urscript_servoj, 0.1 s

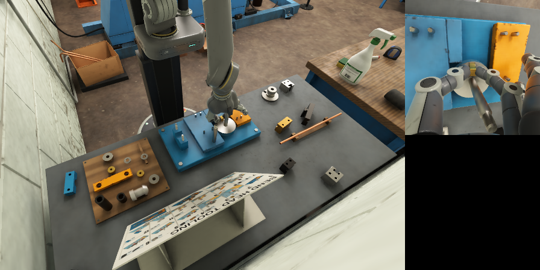R joints -15 35 -17 114 16 54 -127, 505 64 78, -17 20 -97, 2 98 20, 6, tips 0 -15 175, 30 95 176, 0 14 177, -30 97 176. Torso joints 831. Base. Camera 967 -287 729, -51 29 -81, 47 88 2
servoj([-0.2643, 0.6108, -0.2948, 1.9891, 0.2749, 0.9432, -2.2199])
rq_move(245)
set_thumb([0.000, -0.015, 0.175])
set_index([0.030, 0.095, 0.176])
set_middle([0.000, 0.014, 0.177])
set_ring([-0.030, 0.097, 0.176])
set_torso([0.831])
set_base([0.000, 0.000, 0.0000])

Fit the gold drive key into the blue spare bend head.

servoj([-0.3382, 0.5627, -0.3189, 2.0746, 0.3102, 0.7743, -2.1364])
rq_move(255)
set_thumb([0.000, -0.001, 0.169])
set_index([0.030, 0.095, 0.177])
set_middle([0.000, -0.011, 0.165])
set_base([0.000, 0.000, 0.0005])
